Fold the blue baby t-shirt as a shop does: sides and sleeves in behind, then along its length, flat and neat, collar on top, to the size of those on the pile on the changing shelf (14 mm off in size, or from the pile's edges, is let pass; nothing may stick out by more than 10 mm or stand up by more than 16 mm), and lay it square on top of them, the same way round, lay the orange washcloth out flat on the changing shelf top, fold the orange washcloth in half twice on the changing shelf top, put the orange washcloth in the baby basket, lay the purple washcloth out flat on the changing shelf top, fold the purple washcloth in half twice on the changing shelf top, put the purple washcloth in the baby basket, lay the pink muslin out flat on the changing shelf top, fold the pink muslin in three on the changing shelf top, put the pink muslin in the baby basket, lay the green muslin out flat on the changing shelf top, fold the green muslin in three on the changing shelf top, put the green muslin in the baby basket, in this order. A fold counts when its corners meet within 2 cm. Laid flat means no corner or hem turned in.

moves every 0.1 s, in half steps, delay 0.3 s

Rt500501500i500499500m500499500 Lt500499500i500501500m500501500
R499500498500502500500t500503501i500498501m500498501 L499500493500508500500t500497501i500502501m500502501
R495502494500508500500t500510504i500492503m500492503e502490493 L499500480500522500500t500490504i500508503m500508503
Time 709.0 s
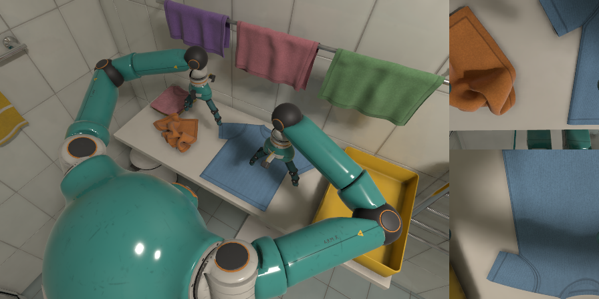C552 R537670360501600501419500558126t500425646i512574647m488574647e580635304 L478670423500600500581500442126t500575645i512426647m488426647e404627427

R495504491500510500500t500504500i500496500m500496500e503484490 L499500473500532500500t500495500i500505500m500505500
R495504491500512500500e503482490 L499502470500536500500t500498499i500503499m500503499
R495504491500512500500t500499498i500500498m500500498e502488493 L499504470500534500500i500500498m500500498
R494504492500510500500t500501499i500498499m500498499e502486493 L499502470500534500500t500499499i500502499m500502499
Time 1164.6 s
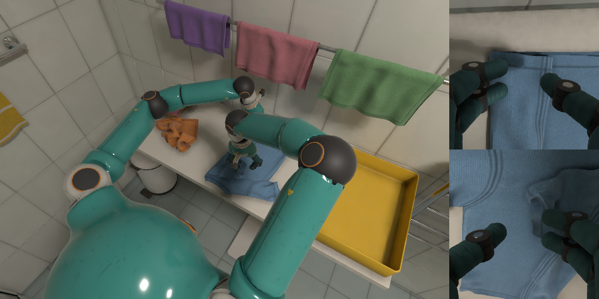C552 R517683374513599508406510534030t500476645i512523646m488523646e544592313 L532688426530594518577487437028t500523646i512478647m488478647e440644408

L502500499
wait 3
R492504499499510506500t500493500i500506500m500507500 L502498496
R483506498497520510500t500495500i500505500m500505500 L505494493
R479508499496524511500t500488500i500512500m500512500 L507494492
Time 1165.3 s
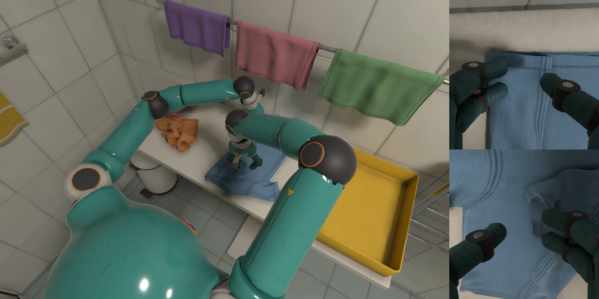C552 R517683374513599508406510534030t500476645i512523646m488523646e544592314 L532688426530594518577487437028t500523646i512478647m488478647e440644407

R478508497497522512500t500496500i500504500m500504500 L506494495
R479508496497522512500t500490500i500510500m500510500 L506494495502500499500
R482508497497524512500t500496500i500504500m500504500 L507494492t500499500i500501500m500501500
R480508498497524512500t500489500i500512500m500512500 L507494492
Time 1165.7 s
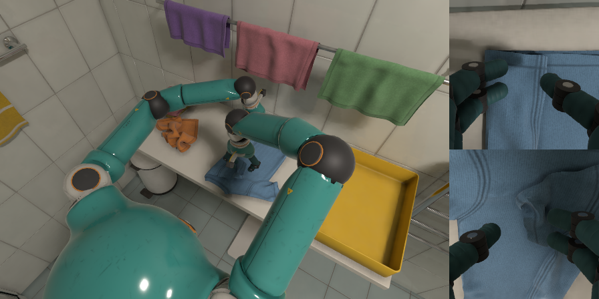C552 R513685374507600504412504547047t500467645i512532646m488531646e543593315 L533687425530594518576487437028t500523646i512478647m488478647e441643407

R480508498497522512500t500497500i500504500m500504500 L508494491502500499500
R483516498t500490500i500510500m500510500 L514494486i500501500m500501500
R488522497500504503500t500496500i500504500m500504500 L522494480502500499500t500499500
R490526497t500490500i500510500m500510500 L525492477i500501500m500501500
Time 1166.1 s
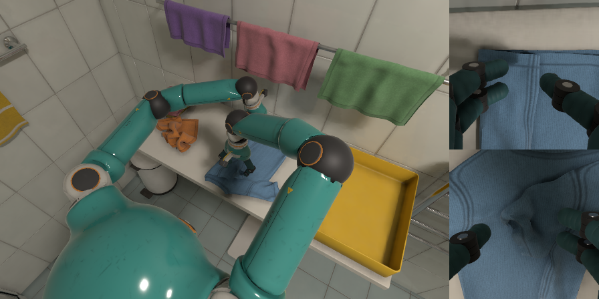C552 R508686373498600502421497561065t500458645i512540647m488540647e544594316 L535686423531593518576487437026t500522646i512479647m488479647e442642407

R493526498 L524492476502500499500
R496524498i500506500m500506500 L522494480
R497518500 L519498482
R500516500499500498500 L518498483
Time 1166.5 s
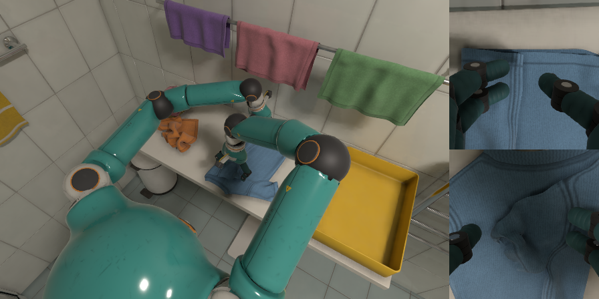C552 R506691373496600502423496564081t500450645i512549647m488549647e543596318 L539684419532593519576487437025t500521645i512480647m488480647e447641404

R500516500 L516498485
R500516500 L516498485
R500516500t500497500i500502500m500502500 L516498485
R498510501i500503500m500503500 L514500489
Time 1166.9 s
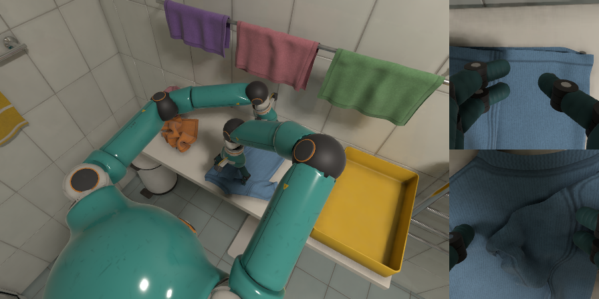C552 R505695373497600501423497564088t500447645i512552647m488552647e542598320 L543684415532593520576487437024t500521645i512480647m488480647e450641402

R497504502 L511502491501500502500
R497504502t500495500i500505500m500505500 L509502493502500503500
R497502502 L509502493
R495502504t500493500i500507499m500507499 L510502490501500502500
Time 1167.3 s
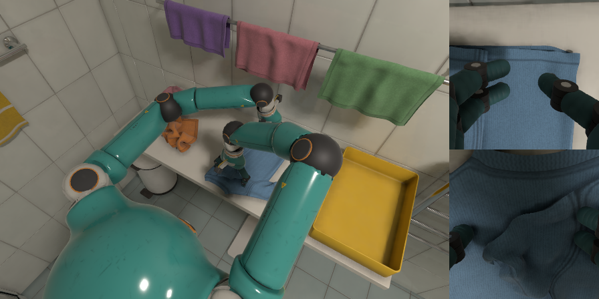C552 R505697373497600501423497564092t500445645i512554647m488554647e542599321 L546684412532593520576487437024t500521645i512480647m488480647e454641400

R495504504 L510500490502500503500
R497502502t500492500i500504500m500507500 L509500493
R497502502m500502500 L509502493501500502500
R495502504t500493499i500503500m500503500 L509502493502500503500
